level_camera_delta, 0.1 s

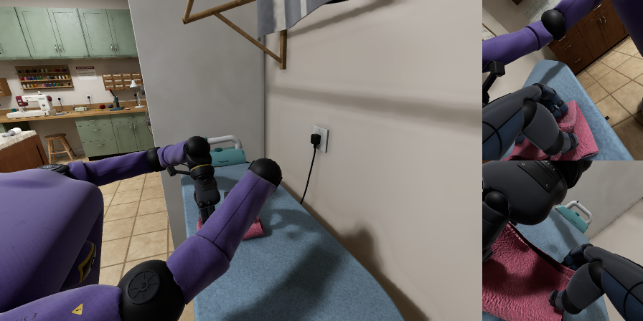R 9 371 549, -2 100 8, -14 -8 99, 30, tips 17 19 105, 26 64 107, 7 64 107. L -111 371 518, -1 100 -1, -40 0 91, 37, tips 17 -14 106, 26 -67 107, 7 -67 107. Camera 1295, -1 36 93, 100 4 0

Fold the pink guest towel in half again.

R500499502500500500506t500496500i500502501m500502501 L499499504500500500501t500501500i500500500m500500500
